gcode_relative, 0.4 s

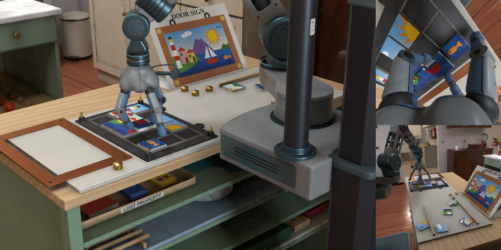R 433 214 871, 0 0 -100, 4 100 0, 50, tips 0 -35 157, 98 0 156, 0 34 157, -98 0 156. Base. Camera -838 1086 1493, 72 -58 -38, -64 -77 -2

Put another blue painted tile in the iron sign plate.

G91 G1 X0.0 Y8.5 Z-14.9 A-0.4 B0.2 C1.8 S36.0
